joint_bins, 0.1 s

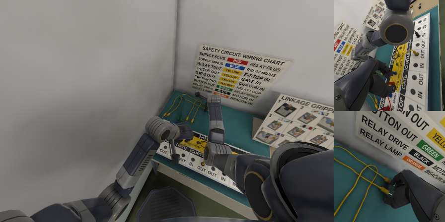R joints 14 34 8 54 -18 -53 31, 610 -414 15, 6 6 -100, 69 -72 -1, 12, tips 15 27 125, 16 65 125, 6 44 74, -10 40 66, -21 40 59. L joints -35 20 -13 102 17 -85 -32, 345 -137 154, 17 2 -98, -13 99 0, 25, tips 15 -27 125, 24 -67 126, 6 -67 125, -10 -40 66, -21 -39 59. Torso joints 703. Base. Head -11 52. Camera 108 -16 707, 61 -12 -78, -19 -98 0

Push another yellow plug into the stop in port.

128 128 128 127 128 129 128 11 128 128 128 128 128 128 128 128 128 128 128 128 128 128 128 128 128 128 128 128 128 128 66 128 128 128 128 128 128 128 128 128 128 128 128 128 128 128 128 128 128 128 128 128
